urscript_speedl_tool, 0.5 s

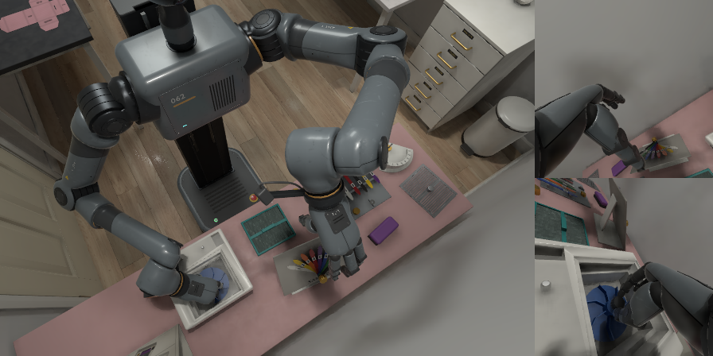R -145 979 44, 0 100 0, 96 0 -27, 10, tips 17 27 123, 25 62 125, 6 45 63, -14 43 56. L 120 582 102, 0 100 0, -54 0 84, 96, tips 17 13 122, 29 -106 123, 6 -107 125, -18 -107 121. Base. Camera 1043, 3 92 38, 100 -3 0

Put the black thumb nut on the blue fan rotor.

speedl(in_tool([0.000, 0.001, 0.004, 0.00, 0.00, 0.00]), a=5) # right
rq_move(255) # right
set_thumb([0.000, 0.000, 0.000]) # right
set_index([0.000, 0.000, 0.000]) # right
set_middle([0.000, 0.000, 0.000]) # right
set_ring([0.000, 0.000, 0.000]) # right
speedl(in_tool([0.000, 0.000, 0.000, 0.00, 0.00, 0.00]), a=5) # left
rq_move(0) # left
set_thumb([0.000, 0.000, 0.000]) # left
set_index([0.000, 0.000, 0.000]) # left
set_middle([0.000, 0.000, 0.000]) # left
set_ring([0.000, 0.000, 0.000]) # left
set_base([0.000, 0.000, 0.000])
